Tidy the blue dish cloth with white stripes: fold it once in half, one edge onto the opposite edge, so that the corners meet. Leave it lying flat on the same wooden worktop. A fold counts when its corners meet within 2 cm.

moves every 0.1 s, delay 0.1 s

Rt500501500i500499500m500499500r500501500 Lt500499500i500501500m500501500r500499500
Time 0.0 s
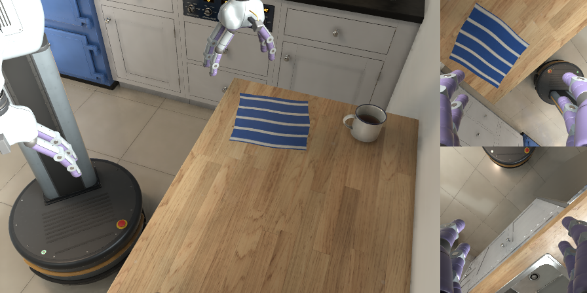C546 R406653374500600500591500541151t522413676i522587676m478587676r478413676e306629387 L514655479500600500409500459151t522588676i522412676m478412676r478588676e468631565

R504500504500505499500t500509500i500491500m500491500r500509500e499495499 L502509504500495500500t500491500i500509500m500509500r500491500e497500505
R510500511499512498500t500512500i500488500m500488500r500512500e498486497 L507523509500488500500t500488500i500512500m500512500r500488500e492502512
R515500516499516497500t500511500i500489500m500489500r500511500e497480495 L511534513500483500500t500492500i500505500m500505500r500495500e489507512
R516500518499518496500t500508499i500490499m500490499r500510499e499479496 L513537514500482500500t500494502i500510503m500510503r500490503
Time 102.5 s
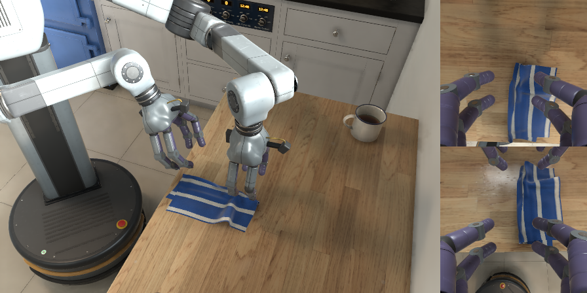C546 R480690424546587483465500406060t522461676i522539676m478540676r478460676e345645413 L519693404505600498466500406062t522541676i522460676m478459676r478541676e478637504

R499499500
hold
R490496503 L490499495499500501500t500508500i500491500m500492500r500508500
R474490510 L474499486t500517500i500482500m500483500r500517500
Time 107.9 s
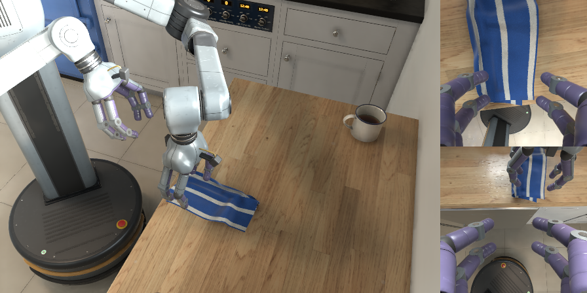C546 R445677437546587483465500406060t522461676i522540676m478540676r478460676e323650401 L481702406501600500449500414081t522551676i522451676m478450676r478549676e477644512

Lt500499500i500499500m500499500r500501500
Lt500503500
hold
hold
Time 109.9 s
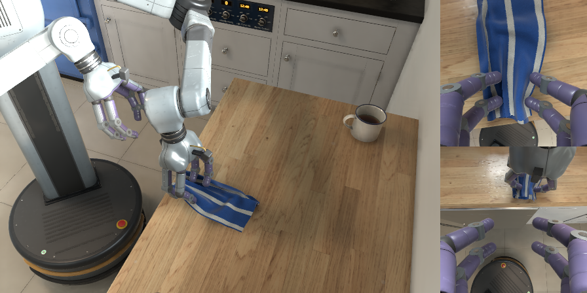C546 R445677437546587483465500406060t522461676i522540676m478540676r478460676e323650401 L483707409520597490447502415044t522534674i522471673m478472673r478529673e478641521

L498501503500505499500m500494501r500514503
L498502502m500498500r500511502
L499503501501501500500r500509501
Lr500508501
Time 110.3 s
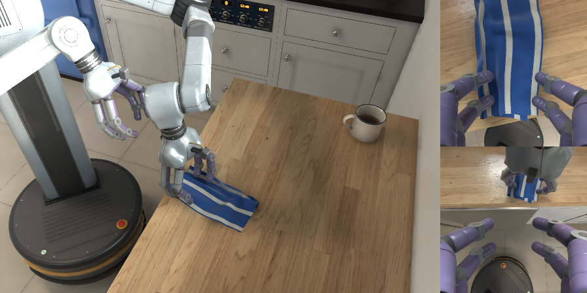C546 R445677437546587483465500406060t522461676i522540676m478540676r478460676e323650401 L483706410520597488442502419065t522543676i522458676m478457676r478542676e479639523

hold
Lr500508501
L499504500499500501500
L500505501498501501500r500507501
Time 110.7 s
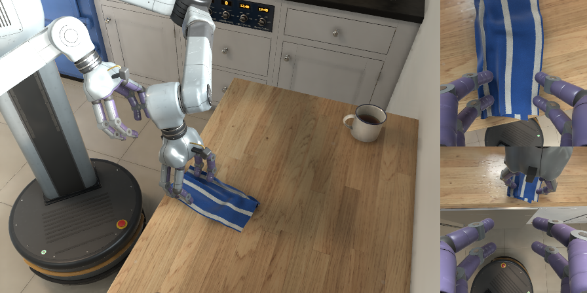C546 R445677437546587483465500406060t522461676i522540676m478540676r478460676e323650401 L483706410519597488442502419065t522543676i522458676m478457676r478543676e479640523

L501505501r500506501
L500505500500501500500t500498500i500502501m500502501r500499501
L499505501500502500500t500496499i500506499m500505500r500494499
L499505502500504500500t500490498i500514497m500514498r500485497
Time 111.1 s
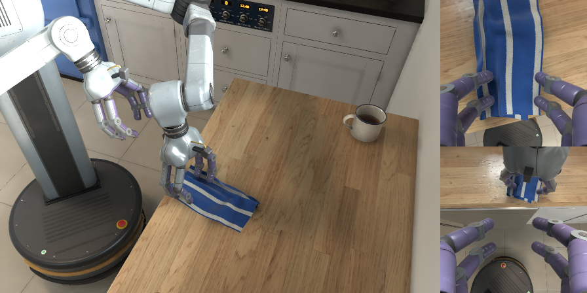C546 R445676437546587483465499406060t522461676i522540676m478540676r478460676e323650401 L483706410518597486441499419065t522542676i522458676m478458675r478545676e479639525

L499505503500506500500t500482496i500525494m500526495r500473494
L499504503500506500500t500481495i500525493m500529493r500473493
L499503502500506500500t500485497i500519496m500522496r500480496
L499501501499506500500t500511504i500484505m500484505r500513505
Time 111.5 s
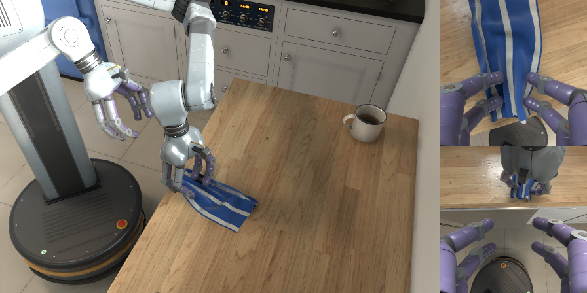C546 R445677437546587483465500406060t522461676i522540676m478540676r478460676e323650401 L483707411517598485435500424026t522525672i522480671m478479671r478522671e479638527

L499499501499504500500t500515505m500478507r500520507
Lm500474506r500524506
Lm500480504r500518503
Lm500484502r500514501
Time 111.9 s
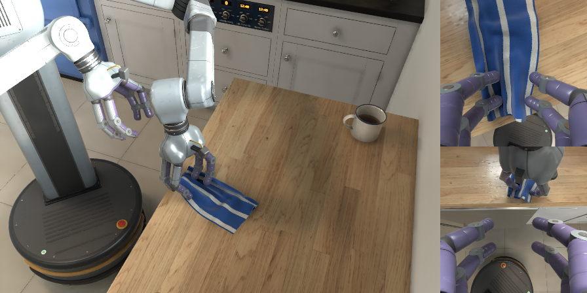C546 R445676437546587483465500406060t522461676i522540676m478540676r478460676e323650401 L482707412516597484430499428048t522535676i522467676m478470675r478531676e479637528

Lm500488502r500510501
Lm500490502
L501505501m500493502r500502501
L501504501500500500500t500499500i500501500m500501501r500498500
L500501500m500504500r500495499
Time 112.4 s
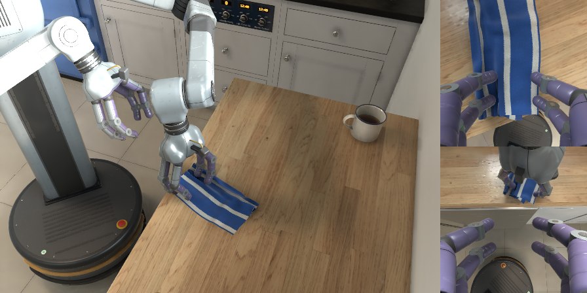C546 R445676437546587483465500406060t522461676i522540676m478540676r478460676e323650401 L482706411516597484431499428052t522535676i522464676m478460676r478543677e479637528

L500498500t500496500i500504500m500505500r500489499
L501498500500500499500t500497500m500505500r500494499
L502498502t500495500i500505500m500505500r500495500
L501499502m500505500r500495500
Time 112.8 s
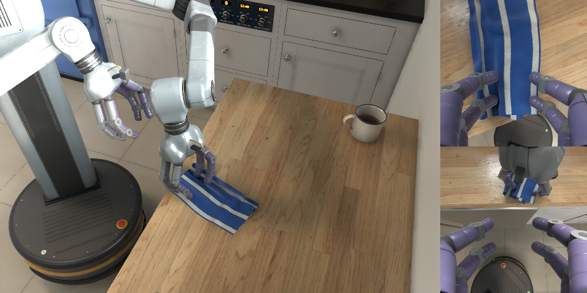C546 R445677437546587483465500406060t522461676i522540676m478540676r478460676e323650401 L483706412516597484430500428046t522532676i522467676m478464676r478535676e479637528

L502499502t500495500i500505500m500505500
L503500502i500504500m500505500r500495500
L502500502t500495500i500505500m500505500r500495500
L502500502i500504500m500505500r500495500
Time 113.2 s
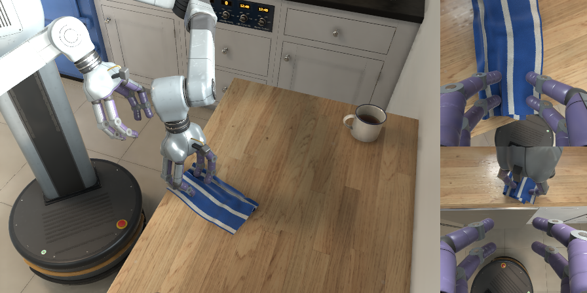C546 R445677437546587483465500406060t522461676i522540676m478540676r478460676e323650401 L483706413516597484430500428036t522527676i522472676m478470676r478531676e480636529

L502500503t500495500i500505500m500505500r500495500
L502500503i500505500m500505500r500495500
L501500502t500495500i500505500m500505500r500495500
L502500502t500496500i500505500m500505500r500495500
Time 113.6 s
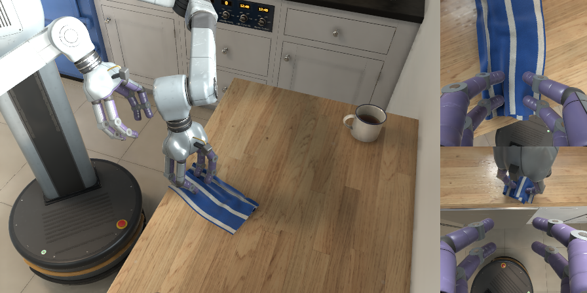C546 R445677437546587483465500406060t522461676i522540676m478540676r478460676e323650401 L484706414516597484430500428025t522522676i522477676m478476676r478525676e480635530

L502500502t500495500i500505500m500505500r500495500
L502499502t500495500i500505500m500505500r500495500
L502500503t500495500i500505500m500505500r500495500
L502500503t500495500i500505500m500505500r500495500
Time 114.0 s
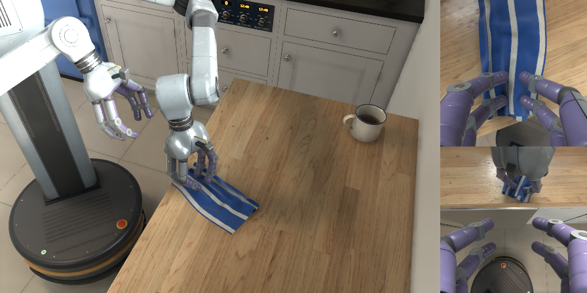C546 R445677437546587483465500406060t522461676i522540676m478540676r478460676e323650401 L485706414516597484430500428014t522516676i522483676m478481676r478519676e480634531

L502500502t500495500i500505500m500505500r500495500
L502500502t500495500i500505500m500505500r500495500
L502500502t500495500i500505500m500505500r500495500
L501499502t500495500i500505500m500506500r500495500
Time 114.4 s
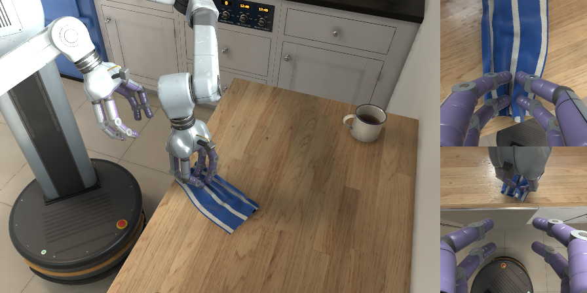C546 R445677437546587483465500406060t522461676i522540676m478540676r478460676e323650401 L486706416516597484430500428002t522510676i522489676m478487676r478514676e480633532

Lt500495500i500505500m500506500r500495500
Lt500494500i500506500m500506500r500494500
L500500500i500507499m500507499r500494499
Lr500492499
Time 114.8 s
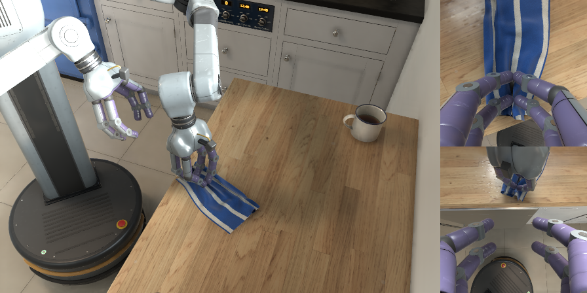C546 R445677437546587483465500406060t522461676i522540676m478540676r478460676e323650401 L487706416516597484430500428000t522507677i522491677m478491677r478511677e480633532

Lt500494497i500508496m500507497r500493497
Lt500484492i500522489m500521490r500479490
Lt500476486i500534480m500534480r500467480
Lt500472483i500540475m500540475r500460475
hold
Lt500473484
hold
Lr500461476
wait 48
L499495499
L498490499
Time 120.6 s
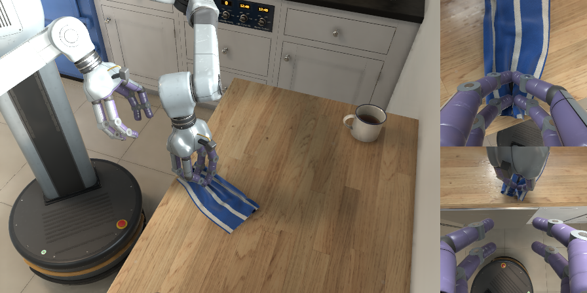C546 R445677437546587483465500406060t522461676i522540676m478540676r478460676e323650401 L487706416516597484431500428000t522504676i522492677m478491677r478510677e480633532

L498487498
L498488499
L499492499
hold
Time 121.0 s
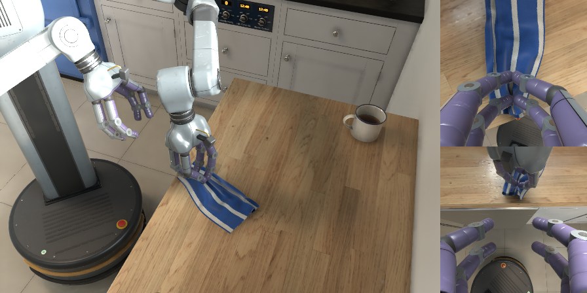C546 R445677437546587483465500406060t522461676i522540676m478540676r478460676e323650401 L486701415516597484430500428000t522504676i522492677m478491677r478510677e480632532

hold
hold
L499500500
hold
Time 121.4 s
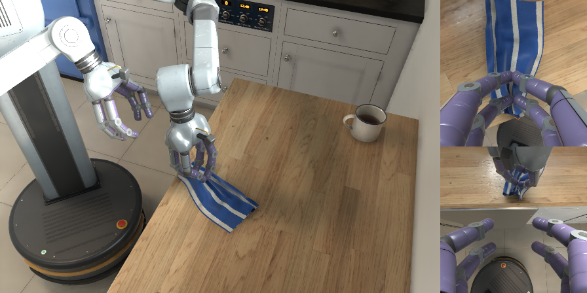C546 R445677437546587483465500406060t522461676i522540676m478540676r478460676e323650401 L486700415516597484431500428000t522504676i522492677m478491677r478510677e480632532

hold
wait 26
L501503501
L502506502
L502507503
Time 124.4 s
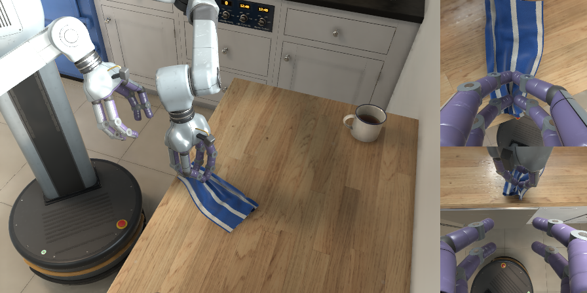C546 R445677437546587483465500406060t522461676i522540676m478540676r478460676e323650401 L486701415516597484431500428000t522504676i522492677m478491677r478510677e480632532

L503506503
L503505503
L502503503t500474485i500539476m500539476
Lt500483489i500529483m500528483r500472483
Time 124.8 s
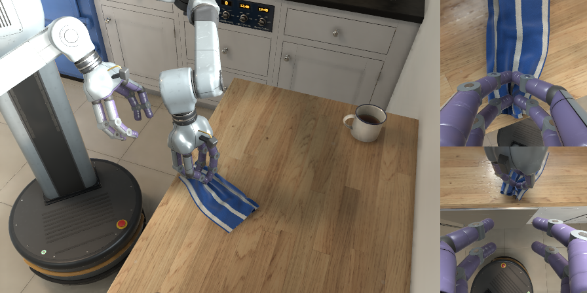C546 R445677437546587483465500406060t522461676i522540676m478540676r478460676e323650401 L488703417516597484431500428000t522504676i522492677m478491677r478510677e480632533

L500500500t500501497i500507494m500507494r500493494
Lt500514499i500491498m500491498r500508498
Lt500514500i500488499m500488499r500510499
Li500489501m500487501r500512501
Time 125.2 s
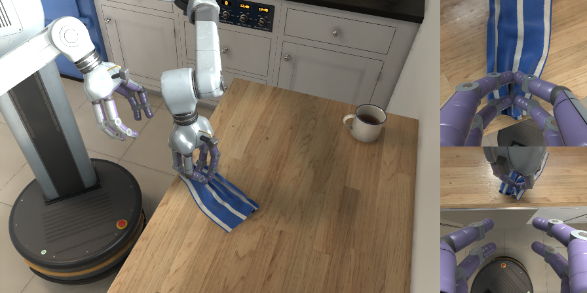C546 R445677437546587483465500406060t522461676i522540676m478540676r478460676e323650401 L488704417516597484431500428000t522509675i522492675m478491675r478510675e480631533

Lm500493501r500506501
Lm500498500
Lt500504500i500494500m500496500r500504500
L501497501t500510500i500489500m500491500r500509500
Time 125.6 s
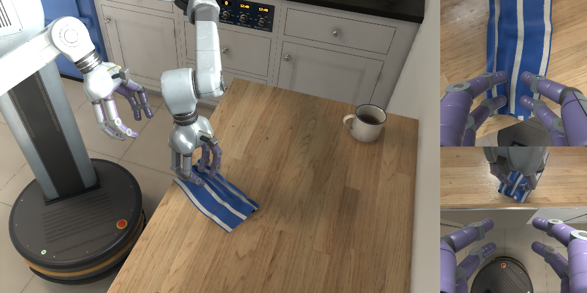C546 R445677437546587483465500406060t522461676i522540676m478540676r478460676e323650401 L488704417516597484431500428019t522520676i522481676m478479676r478521676e480631533

L502493502
L502488503
L502485503
L502484503
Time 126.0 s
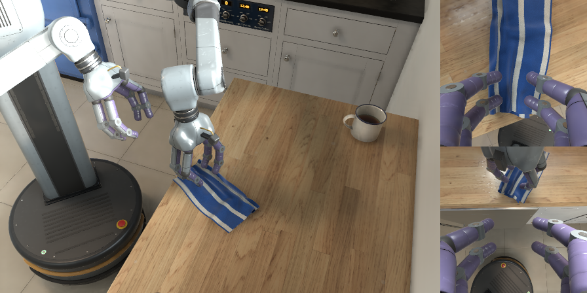C546 R445677437546587483465500406060t522461676i522540676m478540676r478460676e323650401 L489701418516597484430500428039t522529676i522471676m478471676r478529676e481630534

L502485503
L502491502
L501497501
hold
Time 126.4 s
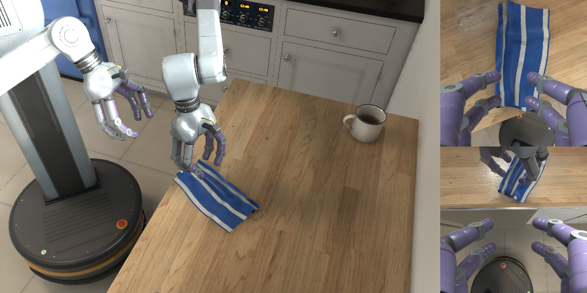C546 R445677437546587483465500406060t522461676i522540676m478540676r478460676e323650401 L489695419517597484430500428040t522530676i522470676m478471676r478529676e481627535

hold
L506503511505497504500t500509500i500491500m500491500r500509500
L513506522511495508500t500510500i500490500m500490500r500510500
L517507526513495509500
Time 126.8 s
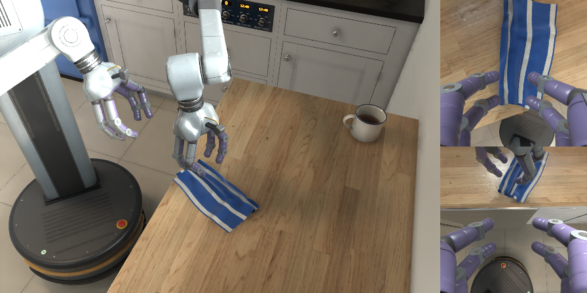C546 R445677437546587483465500406060t522461676i522540676m478540676r478460676e323650401 L491696423513599490433501426048t522534676i522467676m478467676r478533676e481627535

L516508525512495508500
L511511516507496505500
L504515507
L501516503
